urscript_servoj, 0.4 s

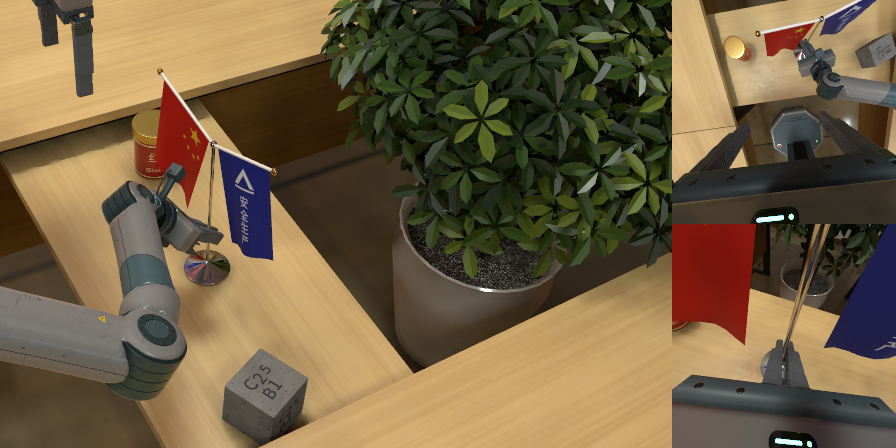R joints 63 27 -88 99 -159 67 -106, 730 -58 754, 70 13 -71, 19 -98 1, 6. L joints 104 23 -73 104 109 -108 87, 519 63 1133, 0 0 -100, 0 -100 0, 128. Torso joints 655. Camera 90 -1159 2115, 45 54 -71, 84 -53 13
servoj([1.0940, 0.4665, -1.5359, 1.7335, -2.7835, 1.1614, -1.8474]) # right
rq_move(243) # right
servoj([1.8140, 0.3976, -1.2659, 1.8185, 1.8989, -1.8913, 1.5098]) # left
rq_move(0) # left
set_torso([0.655])

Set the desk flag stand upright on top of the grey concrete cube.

servoj([1.1265, 0.4815, -1.5242, 1.7778, -2.7478, 1.1965, -1.8549]) # right
rq_move(255) # right
servoj([1.8143, 0.3979, -1.2656, 1.8199, 1.8994, -1.8911, 1.5111]) # left
